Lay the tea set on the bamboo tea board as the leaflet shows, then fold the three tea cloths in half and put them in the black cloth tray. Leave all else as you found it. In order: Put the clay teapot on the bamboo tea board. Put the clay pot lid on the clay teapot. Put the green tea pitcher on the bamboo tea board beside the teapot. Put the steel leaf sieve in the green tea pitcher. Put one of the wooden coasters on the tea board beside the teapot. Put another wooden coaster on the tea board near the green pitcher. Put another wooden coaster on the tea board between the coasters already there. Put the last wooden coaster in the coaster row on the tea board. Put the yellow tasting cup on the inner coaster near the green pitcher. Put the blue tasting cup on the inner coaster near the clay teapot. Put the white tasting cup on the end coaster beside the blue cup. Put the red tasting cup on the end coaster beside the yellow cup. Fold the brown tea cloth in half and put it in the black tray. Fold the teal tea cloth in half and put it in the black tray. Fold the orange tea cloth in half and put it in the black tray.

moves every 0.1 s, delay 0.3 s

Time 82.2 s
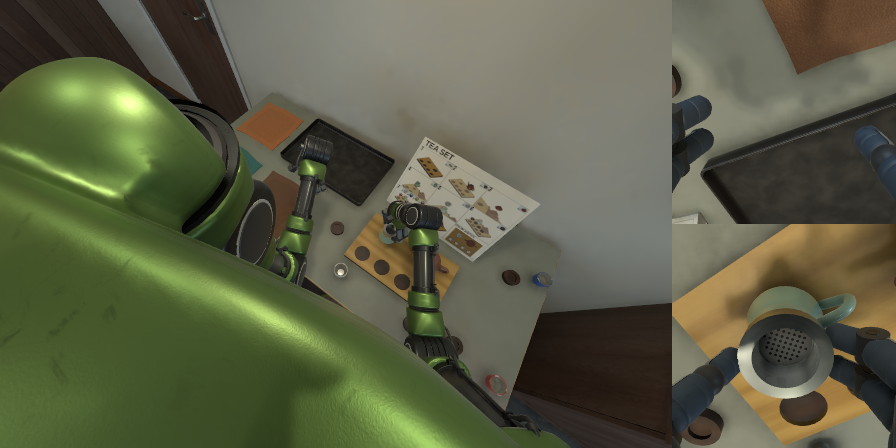C565 R552699331501600500546500411051t500466645i512534647m488534646e554654230 L480686378500600500456500590091t500555645i512446647m488446647e467656282 E537565

hold
R500501499
hold
R500501499
hold
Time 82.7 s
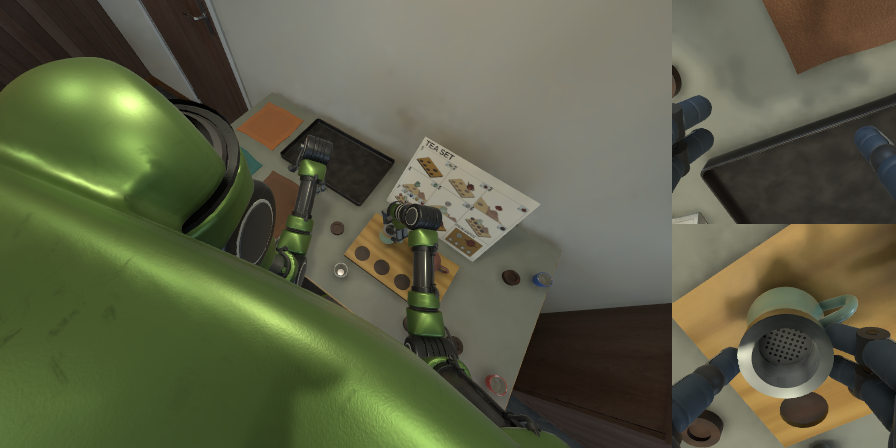C565 R552700332501600500546500411051t500466645i512534647m488534646e554654230 L480686378500600500456500590091t500555645i512446647m488446647e467656282 E537565

R499501499
R500501498
hold
R500499499
R500499499
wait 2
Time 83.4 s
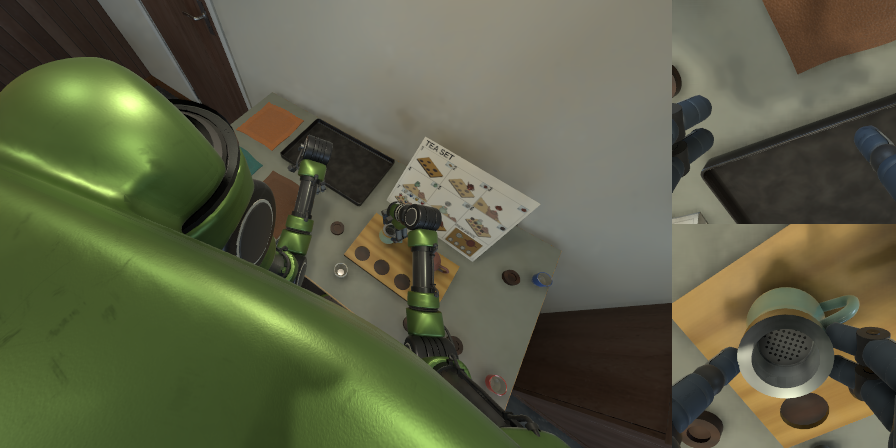C565 R552700332501600500546500411051t500466645i512534647m488534646e554654230 L480686378500600500456500590091t500555645i512446647m488446647e467656282 E537565

hold
hold
Rt500506499i500495499m500496499
Rt500501500i500499500m500499500
Rt500499500i500501500m500501500
Rt500497500i500503500m500502500
Rm500502500
hold
Rt500495500i500505500m500505500
R500499498
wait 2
Rt500495500i500505500m500505500
Rt500495500i500505500
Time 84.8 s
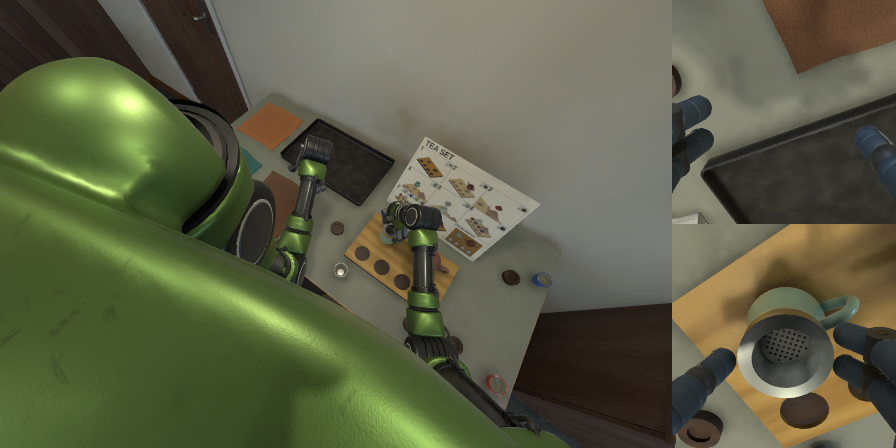C565 R552700331501600500546500411064t500459645i512540647m488540646e554654230 L480686378500600500456500590091t500555645i512446647m488446647e467656282 E537565

R501499499
hold
Rt500497500i500503500m500503500
R500496499
R500492499
R500487499
R500483499
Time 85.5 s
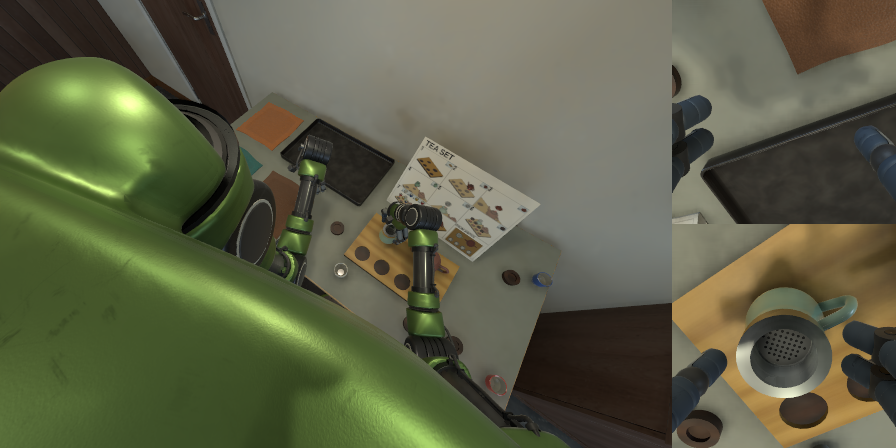C565 R552700331501600500546500411075t500453645i512545647m488545646e554654229 L480686378500600500456500590091t500555645i512446647m488446647e467656282 E537565

R500479499
R500479499
R500485499
hold
hold
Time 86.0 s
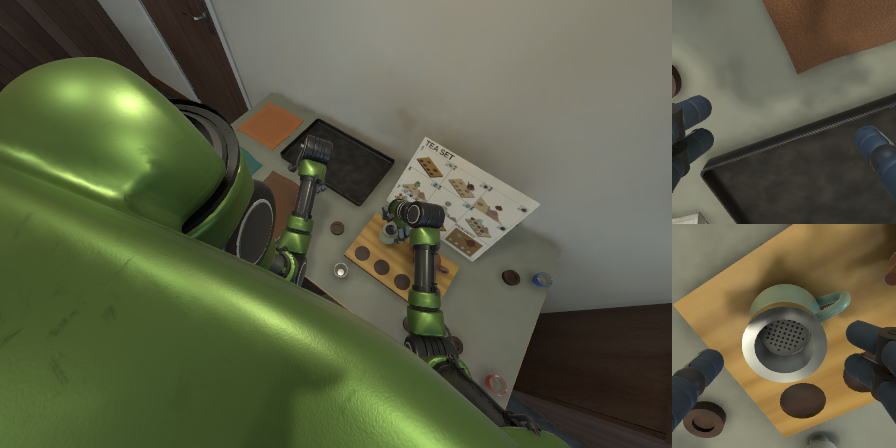C565 R552695331501600500546500411079t500452646i512547647m488547646e554654230 L480686378500600500456500590091t500555645i512446647m488446647e467656282 E537565

hold
R501499495500499500500 L501499498
R501499489500498500500 L502500496
R502498479500497500500 L504502492
R503497470500495500500 L506503488t500499500
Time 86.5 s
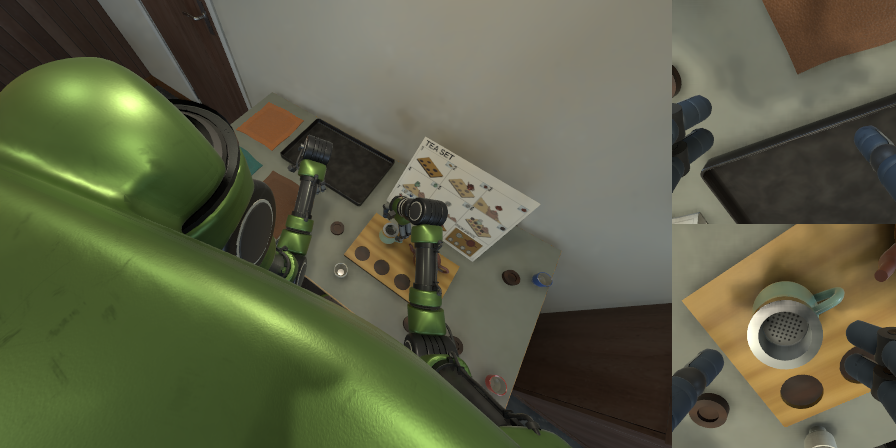C565 R552692332501600500546500411079t500452646i512547647m488547646e554654231 L480686378500600500456500590091t500555645i512446647m488446647e467656282 E537565

R504496462500494500500 L509505485t500495500i500503500m500503500
R504496457500493500500 L511507482t500499500i500499500m500499500
R505497454499493500500 L513508479t500494500i500505500m500505500
R505498454499493500500 L514509477t500499500i500501500m500501500
R506500455499493500500 L515510475t500501500
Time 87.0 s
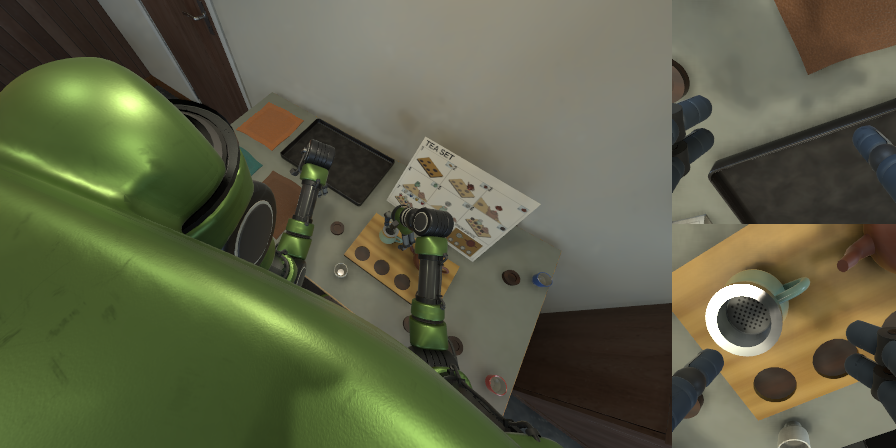C565 R553691321501600501551500414079t500452646i512547647m488547646e554655224 L482688374500600500456500590088t500553645i512447647m488447647e466657279 E537565

R507502456500493500500 L516510475t500501500i500500499m500500499
R509506456500494500500 L516510474i500501500m500501500
R509508456500494500500 L516510474i500501500m500501500
R510510456499493500500 L515510474t500499500
R509509457499493500500 L514510474500500500500i500501500m500501500
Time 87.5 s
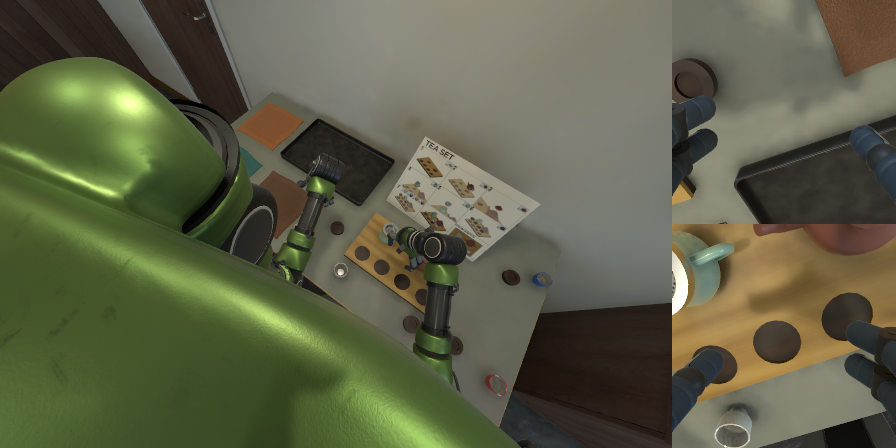C565 R556691303501600501560500420079t500452646i512547647m488547646e553657208 L488692365500600500456500590086t500552646i512449646m488449646e464657272 E537565

R509509457499493500500 L514510475t500495500i500504500m500504500
R509510457500493500500 L514510475t500498500i500502500m500502500
R509511457500493500500 L515510475t500494500i500505500m500505500
R509511457500494500500 L515511476t500501500i500501500m500501500
R509511457499494500500 L514512477t500501500i500499500m500499500
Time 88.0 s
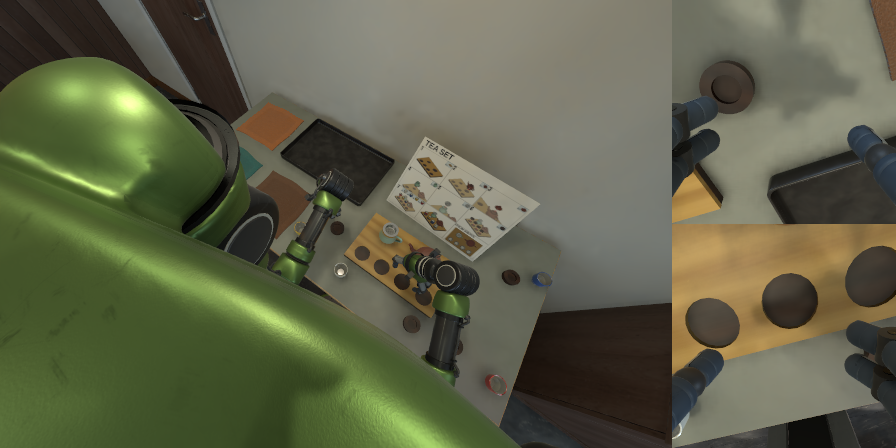C565 R560694286501600500567499426079t500452646i512547647m488547646e549656192 L495697355500600500456499590081t500550645i512451647m488451647e460656266 E537565

R508511457499494500500 L513515480t500502500i500499500m500499500
R508511457500493500500 L510518484i500499500m500499500
R508511458500493500500 L507522489
R508513460500493499500 L504525493
R507516464499494499500 L501528496500500500500
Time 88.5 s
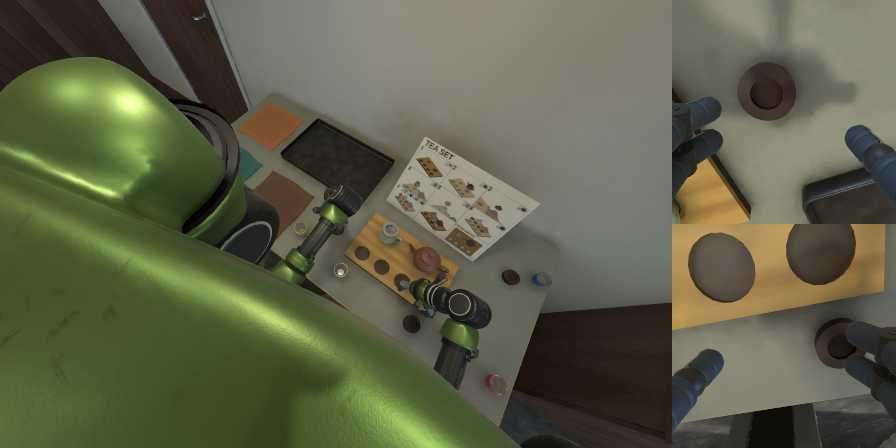C565 R564699268501600500574500433079t500452646i512547647m488547646e540652180 L501702346499600501456499590079t500549646i512453647m488452647e456656263 E537565

R505524472 L500528498
R504531481499498500500 L500527499
R502536490 L500523499
R501536496500499500500 L500518499
R500529499 L500512500
